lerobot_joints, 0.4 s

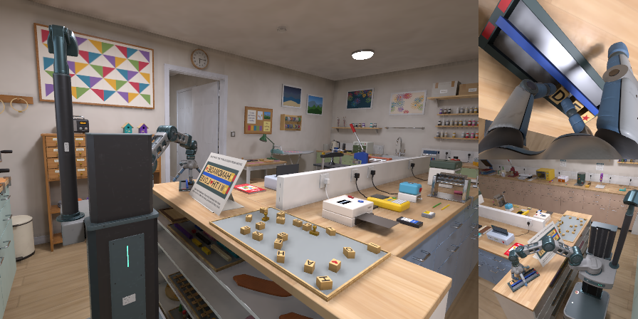R joints 68 -12 47 66 0 66 -32, 398 -562 36, 0 0 -100, 92 -40 0, 20, tips 0 -19 158, 114 0 147, 0 21 158, -114 0 146. Torso joints 576. Base. Camera -1144 191 417, 78 -61 -13, -61 -79 3
{"j1.pos": 68.2, "j2.pos": -12.2, "j3.pos": 47.2, "j4.pos": 66.5, "j5.pos": -0.5, "j6.pos": 66.5, "j7.pos": -31.8, "grip.pos": 13, "thumb_x.pos": 0.0, "thumb_y.pos": -18.6, "thumb_z.pos": 158.0, "index_x.pos": 113.6, "index_y.pos": 0.0, "index_z.pos": 146.7, "middle_x.pos": 0.0, "middle_y.pos": 20.5, "middle_z.pos": 157.7, "ring_x.pos": -113.8, "ring_y.pos": 0.0, "ring_z.pos": 146.3, "t1.pos": 576.0, "forward.pos": 0.0, "left.pos": 0.0, "turn_left.pos": 0.0}

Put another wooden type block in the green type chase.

{"j1.pos": 67.1, "j2.pos": -11.4, "j3.pos": 49.6, "j4.pos": 62.3, "j5.pos": -0.5, "j6.pos": 68.2, "j7.pos": -31.5, "grip.pos": 3, "thumb_x.pos": 0.0, "thumb_y.pos": -15.2, "thumb_z.pos": 156.7, "index_x.pos": 113.6, "index_y.pos": 0.0, "index_z.pos": 146.8, "middle_x.pos": 0.0, "middle_y.pos": 15.7, "middle_z.pos": 155.8, "ring_x.pos": -113.5, "ring_y.pos": 0.0, "ring_z.pos": 146.5, "t1.pos": 576.0, "forward.pos": 0.1, "left.pos": 0.0, "turn_left.pos": 0.0}
